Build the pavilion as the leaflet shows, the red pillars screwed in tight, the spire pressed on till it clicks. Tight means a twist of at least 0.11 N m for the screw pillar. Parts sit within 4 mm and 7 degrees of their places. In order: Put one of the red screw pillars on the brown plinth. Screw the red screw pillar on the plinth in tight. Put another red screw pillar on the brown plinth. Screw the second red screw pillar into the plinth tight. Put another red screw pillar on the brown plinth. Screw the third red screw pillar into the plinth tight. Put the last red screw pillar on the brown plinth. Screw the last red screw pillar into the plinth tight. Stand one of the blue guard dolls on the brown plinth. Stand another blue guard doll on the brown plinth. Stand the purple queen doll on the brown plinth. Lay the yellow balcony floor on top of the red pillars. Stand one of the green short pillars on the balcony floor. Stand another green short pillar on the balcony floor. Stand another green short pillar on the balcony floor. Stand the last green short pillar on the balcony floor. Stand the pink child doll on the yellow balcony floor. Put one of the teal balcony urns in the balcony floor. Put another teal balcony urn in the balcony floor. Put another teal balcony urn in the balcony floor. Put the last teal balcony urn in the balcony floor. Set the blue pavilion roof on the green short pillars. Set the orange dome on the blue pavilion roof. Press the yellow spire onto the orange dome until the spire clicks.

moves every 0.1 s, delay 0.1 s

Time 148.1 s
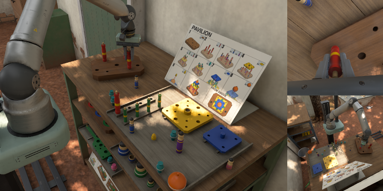C536 R479644534502600500402502521021e415541487

R500501501500532500500
R500501501500524500500
R500502501500517500500
R500502501500509500500
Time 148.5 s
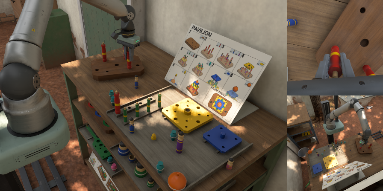C536 R479644534501600499421502562021e411544489

hold
hold
R500502501500499500514
R500502501500499500512
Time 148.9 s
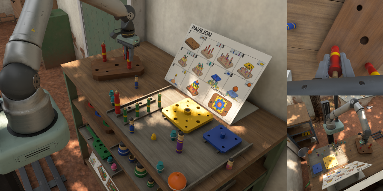C536 R479644534501600499425502566021e411545490

hold
hold
R501499499500499500500
R501499500500493500500
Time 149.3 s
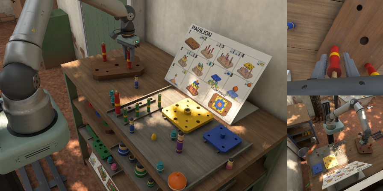C536 R479645534501600499424502565033e411545490

R500500500500486500500
R500500500500478500500
R500500500500470500500
R500500500500461500500
